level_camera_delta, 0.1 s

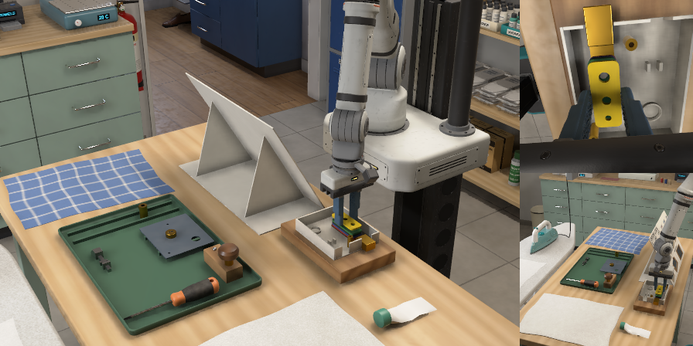R 173 856 1377, 1 100 -1, -85 0 -52, 30. Base. Camera 933, -1 47 88, 100 2 0

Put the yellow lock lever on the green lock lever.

R500504501500500500491 B500500500
